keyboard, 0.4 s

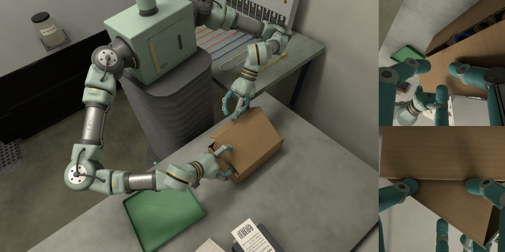R 45 759 396, 64 56 53, -35 -40 85, 70, tips 0 -43 146, 37 21 146, -37 22 146. L 88 709 558, -38 79 -48, 82 53 21, 31, tips 0 18 145, 21 -13 146, -24 -14 146. Base. Camera 869, -9 80 59, 99 12 0

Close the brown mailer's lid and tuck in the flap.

R> z7 thumb 0 -1 1 index 1 0 1 L> d11 f17 s15 k8 q3 l6 x11 thumb 0 -6 0 index -5 3 0 middle 4 2 -1
